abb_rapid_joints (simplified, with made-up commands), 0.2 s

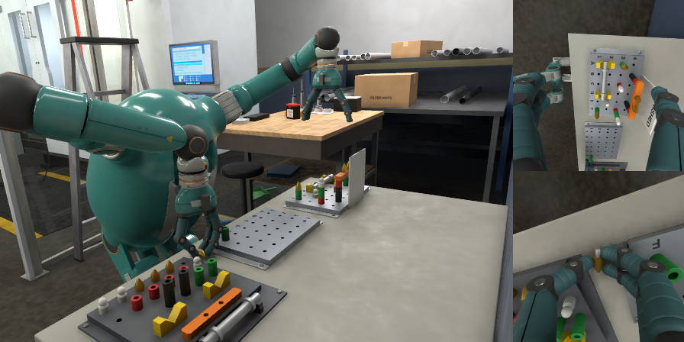R joints 127 87 -107 133 97 -69 -7, 382 -242 15, 0 -1 -100, 25 97 0, 9, tips 0 -15 145, 12 11 146, -12 12 146. L joints 137 97 -86 109 -63 104 43, 417 333 226, 0 0 -100, 100 -1 0, 126, tips 0 75 145, 12 -74 147, -12 -74 147. Torso joints 406. Base. Camera 908 -757 390, -56 78 -27, 82 57 -4
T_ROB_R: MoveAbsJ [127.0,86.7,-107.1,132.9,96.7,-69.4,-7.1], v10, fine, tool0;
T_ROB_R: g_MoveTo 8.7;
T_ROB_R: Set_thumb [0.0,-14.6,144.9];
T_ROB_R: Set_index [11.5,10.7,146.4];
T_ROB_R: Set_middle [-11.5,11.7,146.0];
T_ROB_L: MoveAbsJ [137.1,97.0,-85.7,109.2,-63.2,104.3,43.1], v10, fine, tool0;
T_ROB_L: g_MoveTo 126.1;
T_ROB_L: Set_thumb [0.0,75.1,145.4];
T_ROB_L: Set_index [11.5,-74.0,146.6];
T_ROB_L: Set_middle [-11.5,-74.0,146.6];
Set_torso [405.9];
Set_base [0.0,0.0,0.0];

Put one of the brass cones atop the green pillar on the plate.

T_ROB_R: MoveAbsJ [127.9,87.0,-106.3,132.4,98.2,-70.6,-7.9], v50, fine, tool0;
T_ROB_R: g_MoveTo 0.0;
T_ROB_R: Set_thumb [0.0,-9.3,143.1];
T_ROB_R: Set_index [11.5,6.0,144.5];
T_ROB_R: Set_middle [-11.5,7.1,144.3];
Set_base [0.0,-0.1,0.0];
